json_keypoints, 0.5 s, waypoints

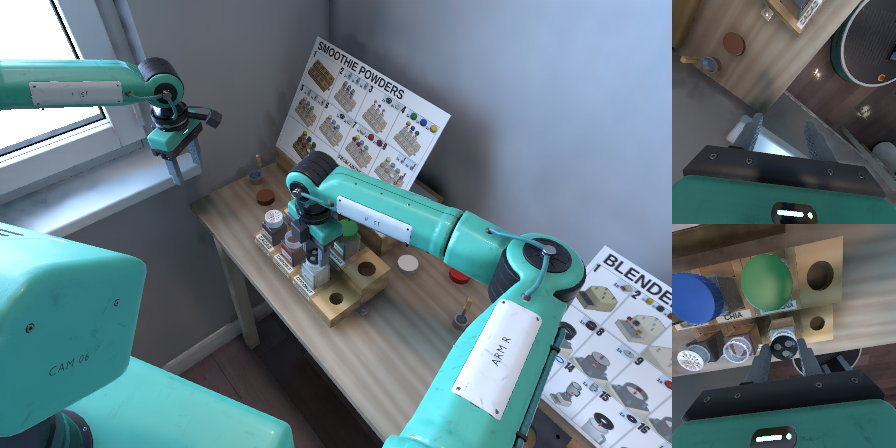R 554 0 923, 0 0 -100, -49 -87 0, 39. L 615 330 991, 0 0 -100, -100 -1 0, 62. Base. Camera 64 -219 1624, 62 22 -75, 36 -93 2
{"right": {"points": [554.5, 0.8, 1043.3, 568.8, 26.2, 923.3, 540.1, -25.3, 923.4]}, "left": {"points": [614.9, 330.2, 1110.8, 574.4, 329.0, 990.7, 656.0, 330.2, 990.9]}, "base": [0.0, 0.0, 0.000]}

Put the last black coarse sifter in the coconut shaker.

{"right": {"points": [555.9, 1.3, 1035.6, 569.6, 25.8, 915.5, 541.9, -23.9, 915.6]}, "left": {"points": [614.9, 330.1, 1110.8, 574.4, 329.1, 990.7, 656.0, 330.2, 990.9]}}
